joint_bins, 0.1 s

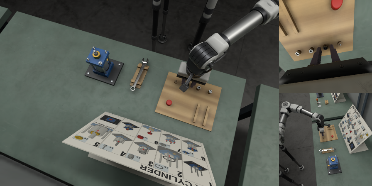R joints -80 104 95 118 79 79 -36, 640 156 33, 0 0 -100, 0 -100 0, 28. Torso joints 604. Base. Camera 970 97 747, -29 -16 -94, -35 94 -5

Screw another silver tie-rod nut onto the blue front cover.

128 128 129 128 129 128 128 65 128 128 128 128
